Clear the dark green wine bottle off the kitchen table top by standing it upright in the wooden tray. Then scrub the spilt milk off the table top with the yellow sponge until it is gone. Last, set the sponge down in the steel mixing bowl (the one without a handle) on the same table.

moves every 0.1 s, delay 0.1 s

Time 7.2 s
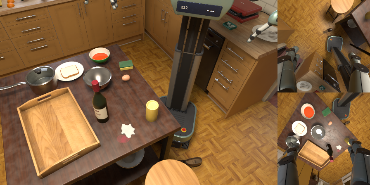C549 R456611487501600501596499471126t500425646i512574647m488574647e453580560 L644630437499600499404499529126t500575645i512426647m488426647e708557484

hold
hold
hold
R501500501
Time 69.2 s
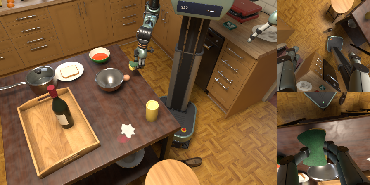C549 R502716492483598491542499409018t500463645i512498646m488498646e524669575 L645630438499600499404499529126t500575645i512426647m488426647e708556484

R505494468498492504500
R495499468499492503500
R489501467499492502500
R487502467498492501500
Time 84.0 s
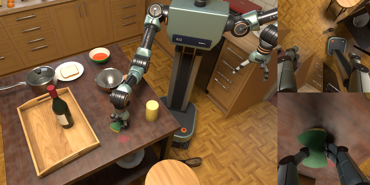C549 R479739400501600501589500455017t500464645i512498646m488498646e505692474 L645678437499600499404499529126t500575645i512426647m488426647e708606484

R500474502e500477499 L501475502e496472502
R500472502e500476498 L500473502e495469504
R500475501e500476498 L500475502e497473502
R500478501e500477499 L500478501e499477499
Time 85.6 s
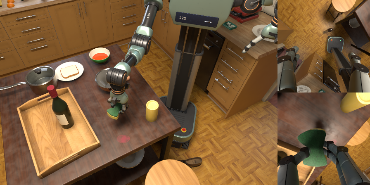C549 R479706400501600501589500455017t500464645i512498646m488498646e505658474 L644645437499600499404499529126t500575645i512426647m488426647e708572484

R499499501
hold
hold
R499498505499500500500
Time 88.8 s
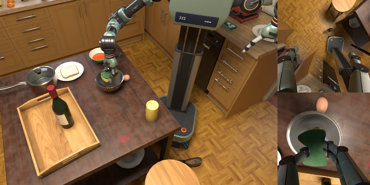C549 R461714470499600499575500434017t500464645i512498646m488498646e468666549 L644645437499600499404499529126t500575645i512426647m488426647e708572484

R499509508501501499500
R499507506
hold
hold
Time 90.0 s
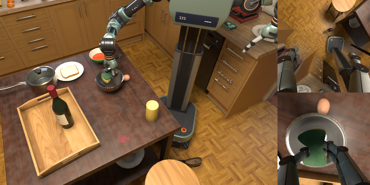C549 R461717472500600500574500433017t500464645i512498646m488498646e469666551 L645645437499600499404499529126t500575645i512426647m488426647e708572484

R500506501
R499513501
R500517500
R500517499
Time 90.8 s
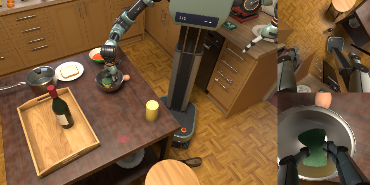C549 R461729472501600500574500433017t500464645i512498646m488498646e475673549 L645645437499600499404499529126t500575645i512426647m488426647e708572484

R500512500
R500507501
R500504501
R501505501
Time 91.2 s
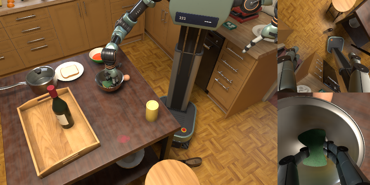C549 R460734471500600500574500433017t500464645i512498646m488498646e478676549 L645645437499600499404499529126t500575645i512426647m488426647e708572484

R501505501
R500504501
R500502501
hold
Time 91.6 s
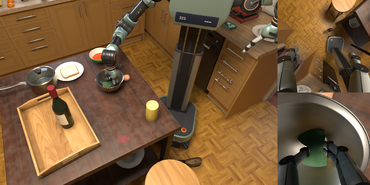C549 R460736471500600500574500433017t500464645i512498646m488498646e479677548 L645645437499600499404499529126t500575645i512426647m488426647e708572484

hold
R500501501
R500502501
R501503501
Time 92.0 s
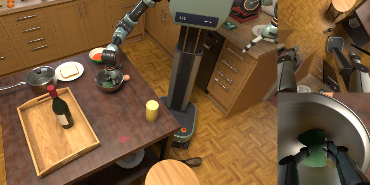C549 R460736471500600500574500433017t500464645i512498646m488498646e480677548 L645645437499600499404499529126t500575645i512426647m488426647e708572484

R501503501
hold
R500501501
hold
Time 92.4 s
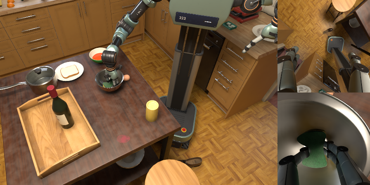C549 R461737471500600500574500433017t500464645i512498646m488498646e480677548 L645645437499600499404499529126t500575645i512426647m488426647e708572484

hold
R497500502
R493500502
R491500503
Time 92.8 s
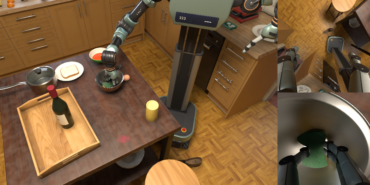C549 R460738472500600500574500433017t500464645i512498646m488498646e480677548 L645645437499600499404499529126t500575645i512426647m488426647e708572484

R491499503
R492500503
R492500503
R492499502
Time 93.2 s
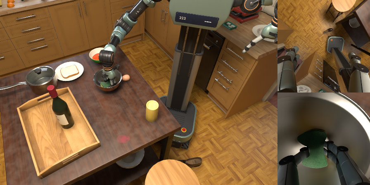C549 R456738472500600500574500433017t500464645i512498646m488498646e478675549 L645645437499600499404499529126t500575645i512426647m488426647e708572484

R491499502
R491500503
R492500503
R493500503
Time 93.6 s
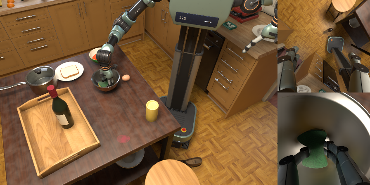C549 R453737473500600500574500433017t500464645i512498646m488498646e476674549 L645645437499600499404499529126t500575645i512426647m488426647e708572484

R493500502
R495500502
hold
hold
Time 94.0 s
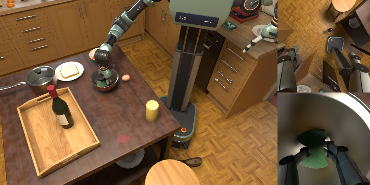C549 R450737473500600500574500433017t500464645i512498646m488498646e474672549 L645645437499600499404499529126t500575645i512426647m488426647e708572484

hold
R497500502
R495500502
hold
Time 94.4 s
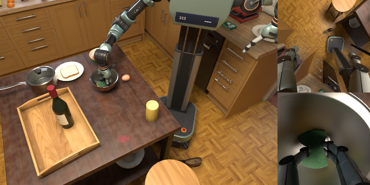C549 R449737474500600500574500433017t500464645i512498646m488498646e474672549 L645645437499600499404499529126t500575645i512426647m488426647e708572484

R499499501
hold
hold
Ri500486492m500486492
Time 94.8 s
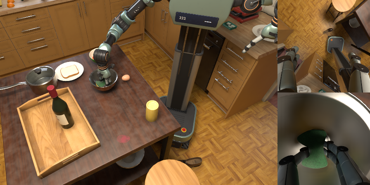C549 R449737474500600500574500433017t500464645i512498646m488498646e474672549 L645645437499600499404499529126t500575645i512426647m488426647e708572484

R499499501t500514498i500500498m500500498
R499499502t500499500i500521502m500521502
R499499502t500489501i500542501m500542501
R499498502t500488500i500537499m500537499
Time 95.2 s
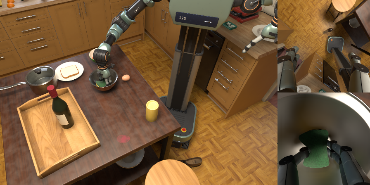C549 R448737474500600500574500433035t500461645i512513648m488512648e473671549 L645645437499600499404499529126t500575645i512426647m488426647e708572484

R499498502t500490500i500530497m500531497
R498498503t500495500m500518498
R498498503t500499500i500507499m500512498
R498498503i500505500m500510499
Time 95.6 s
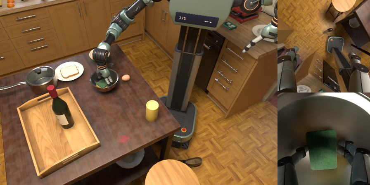C549 R448736475500600500574500433076t500453645i512546646m488545646e472670550 L645645437499600499404499529126t500575645i512426647m488426647e708572484

R498499503
R497499503t500497500i500501500
R497498503t500496500i500499500
R498499503
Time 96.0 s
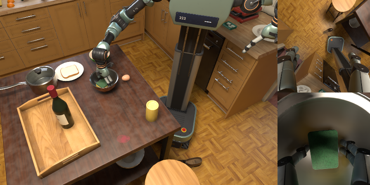C549 R447736476500600500574500433079t500454645i512549646m488550646e471669550 L645645437499600499404499529126t500575645i512426647m488426647e708572484

Rt500495500
Rm500501500
Rt500495500m500501501
Rt500495500m500500501
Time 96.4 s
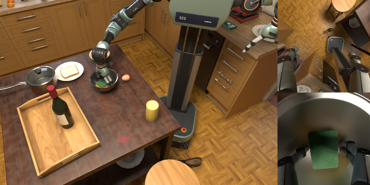C549 R446736476500600500574500433080t500452645i512548646m488550646e471669551 L645645437499600499404499529126t500575645i512426647m488426647e708572484

R500499501t500495500
R500494501m500500501
R500488501
R500485501t500499500m500499500
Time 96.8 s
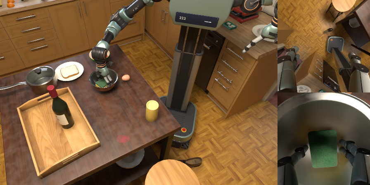C549 R446734476500600500574500433083t500449645i512548646m488550647e470668551 L645645437499600499404499529126t500575645i512426647m488426647e708572484

R501483501t500502500m500498500
R501477501t500503500
R501471501t500503500
R500467501
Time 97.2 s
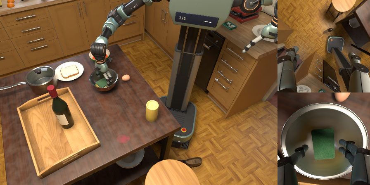C549 R446726476500600500574500433081t500450645i512548646m488549647e467663552 L644645437499600499404499529126t500575645i512426647m488426647e708572484

R500469500500500499500
R501480500
hold
hold
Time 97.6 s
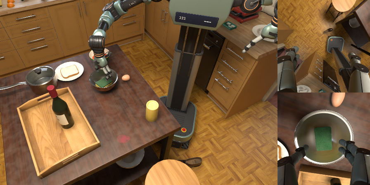C549 R446716476501600500574500433080t500451645i512548646m488548647e460654554 L644645437499600499404499529126t500575645i512426647m488426647e708572484

hold
R502485496497500503500t500491500i500509500m500509500
R504471491495500505500t500484500i500517500m500517499
R505465489494500506500t500475500i500525500m500524500
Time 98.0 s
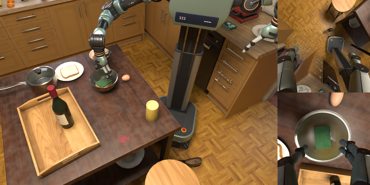C549 R447712474498600498574500433088t500447646i512552647m488553647e459652554 L644645437499600499404499529126t500575645i512426647m488426647e708572484

R506467488493500506500
R506466487493500506500t500490500
R506466488493500505500t500497500
R505466488493500505500
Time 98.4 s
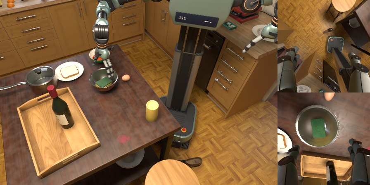C549 R449698468490599488574500433126t500425646i512574646m488574647e454640555 L645645437499600499404499529126t500575645i512426647m488426647e708572484

R506468489494499506500
R504480493496500504500
hold
R500499501
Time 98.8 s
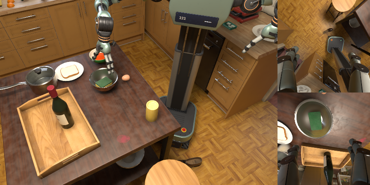C549 R450687464483597481574500433126t500424646i512574646m488574647e451630554 L645645437499600499404499529126t500575645i512426647m488426647e708572484

hold
hold
hold
hold
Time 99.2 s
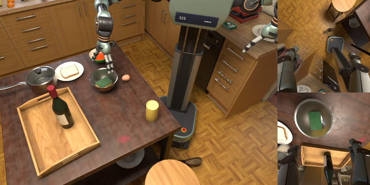C549 R450688464483597481574500433126t500424646i512574646m488574647e451630554 L644645437499600499404499529126t500575645i512426647m488426647e708572484

hold
hold
hold
hold
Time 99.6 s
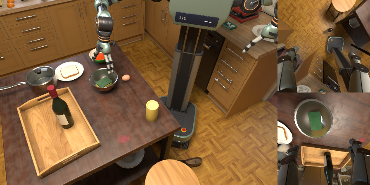C549 R450688464483597481574500433126t500424646i512574646m488574647e451630554 L645645437499600499404499529126t500575645i512426647m488426647e708572484

hold
hold
hold
hold
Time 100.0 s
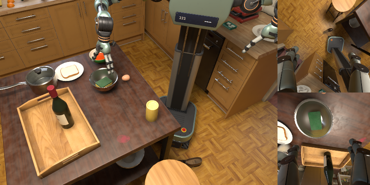C549 R450688464483597481574500433126t500424646i512574646m488574647e451630554 L644645437499600499404499529126t500575645i512426647m488426647e708572484

hold
hold
hold
hold
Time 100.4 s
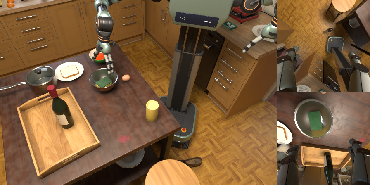C549 R450688464483597481574500433126t500424646i512574646m488574647e451630554 L644645437499600499404499529126t500575645i512426647m488426647e708572484

done
